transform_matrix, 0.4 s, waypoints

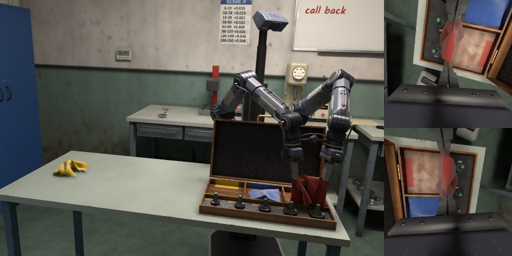R 589 79 151, 13 15 -98, 99 0 13, 2. L 591 199 152, 14 -15 -98, -99 0 -14, 2. Base. Camera 1809 -288 636, -97 -4 -24, -5 100 3
right matrix: -0.021 0.991 0.133 0.589 0.988 0.001 0.155 0.079 0.153 0.135 -0.979 0.151; gripper: 0.002
left matrix: -0.020 -0.990 0.136 0.591 -0.988 -0.001 -0.153 0.199 0.152 -0.138 -0.979 0.152; gripper: 0.002
base: 0.000 0.000 0.000

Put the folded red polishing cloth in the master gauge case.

right matrix: -0.108 0.986 0.124 0.607 0.982 0.087 0.166 0.077 0.153 0.139 -0.978 0.146; gripper: 0.000
left matrix: 0.066 -0.986 0.154 0.597 -0.985 -0.088 -0.146 0.196 0.157 -0.142 -0.977 0.147; gripper: 0.000
base: 0.000 0.001 0.000
